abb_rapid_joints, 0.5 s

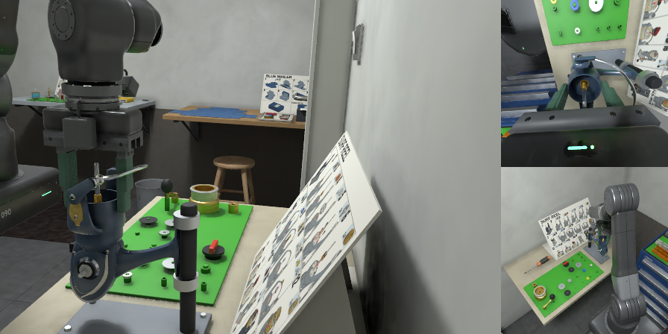R joints 26 38 87 0 55 -116, 476 -274 184, 0 0 -100, 100 1 0, 63. Torso joints 471. Base. Camera 747 -768 373, -13 96 -25, 99 15 5
MoveAbsJ [25.8,38.0,86.8,0.0,55.1,-116.3], vmax, fine, tool0;
g_MoveTo 62.6;
Set_torso [471.1];
Set_base [0.0,0.0,0.0];

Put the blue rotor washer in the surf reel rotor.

MoveAbsJ [25.8,37.3,86.5,0.1,56.1,-116.3], vmax, fine, tool0;
g_MoveTo 77.6;
Set_base [-0.1,0.0,0.0];
